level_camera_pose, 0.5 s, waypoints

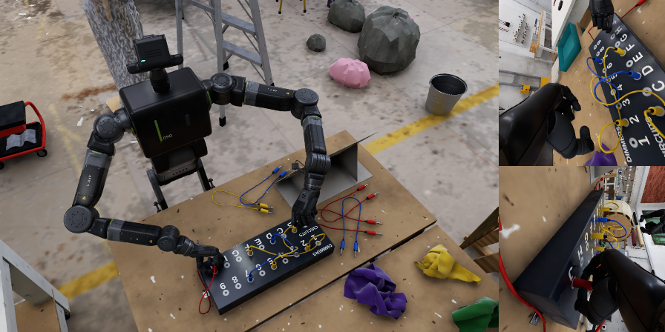R -156 1294 565, 36 68 -64, 88 -2 48, 3, tips 14 34 105, 18 58 108, 7 46 63, -10 44 56, -22 42 51. L 174 1144 679, 28 91 -31, 73 0 68, 17, tips 17 -24 107, 17 -69 108, 6 -43 74, -10 -41 66, -22 -39 59. Base. Camera 1365, -2 77 64, 100 3 0
R461824391536568436588498548003t500500500i500500500m500500500r500500500l500500500 L544786420528591469573500568017t500500500i500500500m500500500r500500500l500500500 B500500500

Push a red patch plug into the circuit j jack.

R460820394535568436588500548016t503491501i499513499m499498511r500497508l500497506 L540787419526591468577500563017i501500500
